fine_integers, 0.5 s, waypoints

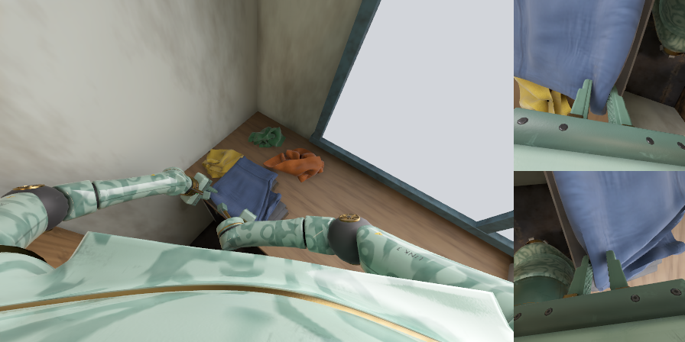R 295 79 849, 43 -6 -90, 78 -47 41, 22. L 390 238 848, 25 -35 -90, -78 47 -41, 23. Base. Head 8 58. Camera 87 10 1562, 52 7 -85, 14 -99 0
29453,7877,84910,24265,14309,5117,2197,39034,23814,84792,-14285,26496,-6838,2323,0,0,0,1382,10138

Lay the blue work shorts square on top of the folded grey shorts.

27040,9115,88375,25685,14906,4169,4479,36476,25331,88358,-15033,27375,-4983,4527,0,0,-1,1366,10125
